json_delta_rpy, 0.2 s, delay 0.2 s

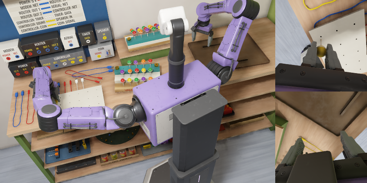R 441 -439 171, 0 0 -100, -90 -44 0, 94. L 500 487 111, 0 0 -100, 68 -73 0, 24. Base. Camera -591 426 1159, 64 -25 -73, -46 -89 -9

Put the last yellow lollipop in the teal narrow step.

{"left": {"position": {"x": 7.3, "y": -38.3, "z": 30.9}, "rotation": {"roll": 0.2, "pitch": 0.2, "yaw": 0.1}, "grip": 0.20}}
